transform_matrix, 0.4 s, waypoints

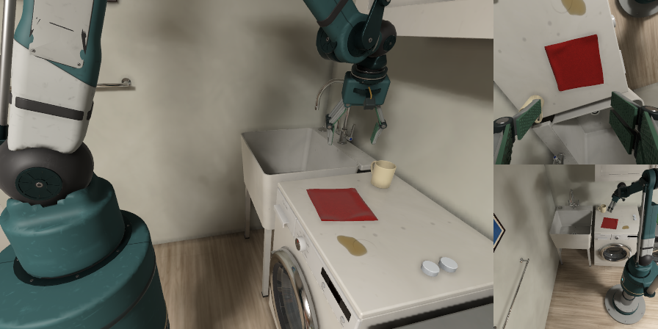R 255 -763 1123, 23 -14 -96, 41 91 -3, 123. Camera -435 -251 1431, 86 -20 -46, -22 -98 1
matrix: -0.883 0.407 0.234 0.255 0.385 0.913 -0.135 -0.763 -0.268 -0.029 -0.963 1.123; gripper: 0.123

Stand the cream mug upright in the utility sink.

matrix: -0.799 0.524 0.294 0.291 0.483 0.851 -0.206 -0.869 -0.358 -0.023 -0.933 1.036; gripper: 0.119
